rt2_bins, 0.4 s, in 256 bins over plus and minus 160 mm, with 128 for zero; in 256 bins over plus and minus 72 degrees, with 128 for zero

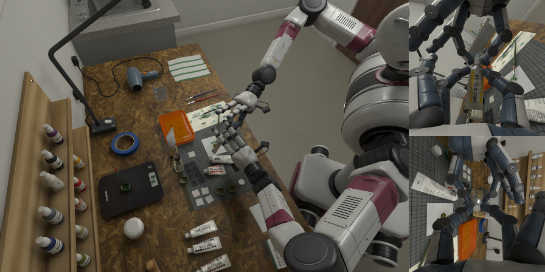R 592 171 155, 20 88 -42, 22 38 90, 11, tips 0 -16 144, 23 101 130, 0 13 146, -23 99 132. L 590 201 143, 81 -59 3, -25 -38 -89, 22, tips 0 21 145, 23 -78 145, 0 -19 146, -23 -88 141. Camera 439 703 842, 26 -53 -80, -90 -43 -1

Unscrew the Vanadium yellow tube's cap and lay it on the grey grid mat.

0 128 128 128 108 76 160 255 128 128 128 128 122 133 128 129 128 128 121 132 128 128 128 128 128 128 241 128 128 128 128 128 128 128 128 128 128 128 128
